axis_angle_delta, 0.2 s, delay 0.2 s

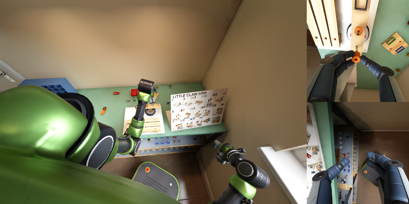R 400 -241 904, 26 -1 -97, -75 -63 -19, 41, tips 0 -30 145, 12 28 147, -12 29 147. L 530 263 960, 10 -16 -98, 85 53 -1, 11, tips 0 13 146, 12 -16 146, -12 -13 147. Base. Camera 99 35 1577, 54 28 -79, 46 -89 0

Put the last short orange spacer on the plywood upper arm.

right position: 0.0 0.0 0.0; gripper: 4.2; thumb: 0.0 0.1 0.0; index: 0.0 0.0 0.0; middle: 0.0 0.1 0.0
left position: 0.0 0.0 -0.8; rotation: -0.02 0.06 1.00 0.2; gripper: 0.0; thumb: 0.0 -0.3 -0.1; index: 0.0 0.3 -0.1; middle: 0.0 0.2 -0.1
base: 0.0 0.0 0.0
